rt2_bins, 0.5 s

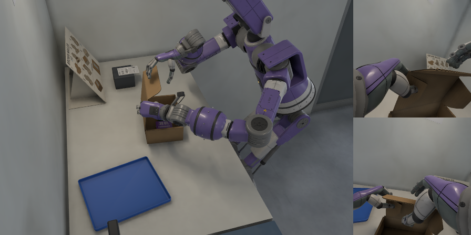R 535 28 280, 36 30 -88, 92 -29 27, 67, tips 15 6 124, 21 88 125, 4 88 125, -13 89 122. L 609 87 191, 5 -84 -55, -96 11 -25, 1, tips 17 -36 124, 22 -53 125, 5 -52 122, -12 -51 119. Base. Camera 758 1210 1063, -19 -74 -64, -97 25 0

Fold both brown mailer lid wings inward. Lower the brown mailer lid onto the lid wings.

0 136 126 132 157 194 136 77 128 128 128 128 128 128 128 128 128 128 128 128 128 128 128 128 128 128 255 127 128 128 128 128 128 128 128 128 128 128 128 128 128 128
